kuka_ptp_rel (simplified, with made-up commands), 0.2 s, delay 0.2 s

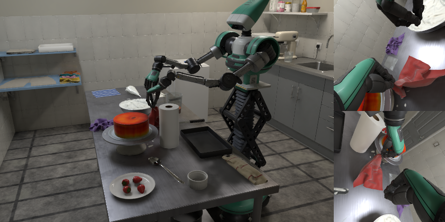R joints 54 17 -35 71 47 -74 -25, 622 -96 1066, 10 -10 -99, 65 76 -1, 0, tips 13 41 125, 21 49 125, 4 50 125, -13 50 122, -28 53 109. L joints 55 5 -32 55 30 -62 -19, 672 65 1028, 14 13 -98, -78 62 -3, 0, tips 11 -40 126, 22 -49 125, 4 -50 125, -12 -47 121, -27 -49 109. Torso joints 400. Base. Camera 1141 1676 1594, -31 -89 -34, -94 33 -1

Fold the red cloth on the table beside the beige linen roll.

R: PTP_REL {A1 -0.74, A2 0.49, A3 0.64, A4 1.06, A5 0.31, A6 -0.06, A7 0.92}
R: SET_thumb({thumb_x 0.0, thumb_y -1.5, thumb_z 0.4})
R: SET_index({index_x -0.5, index_y 2.9, index_z 0.9})
R: SET_middle({middle_x -0.1, middle_y 2.8, middle_z 0.3})
R: SET_ring({ring_x 0.0, ring_y 2.0, ring_z 0.0})
R: SET_little({little_x 0.0, little_y 2.0, little_z 0.5})
L: PTP_REL {A1 0.02, A2 0.17, A3 0.04, A4 0.80, A5 -0.05, A6 -0.68, A7 0.29}
